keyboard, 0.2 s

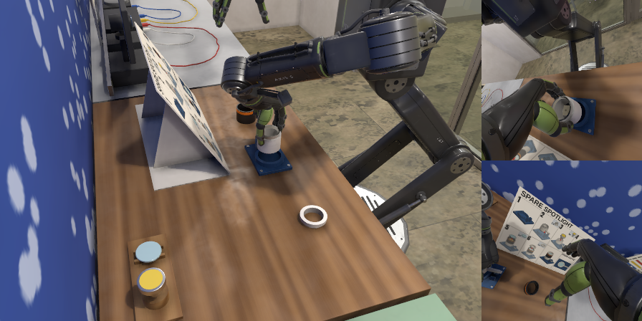R 3 348 1002, 0 100 0, -99 0 -15, 96, tips 15 -12 123, 21 106 124, 4 106 125, -13 107 122, -28 104 102. L 68 568 823, 0 100 0, -59 0 -81, 52, tips 15 -13 125, 24 -80 126, 6 -80 125, -10 -43 56, -22 -42 51. Base. Camera 658, 0 62 78, 100 0 0

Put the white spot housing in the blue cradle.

L> f8 w4 e3 x15
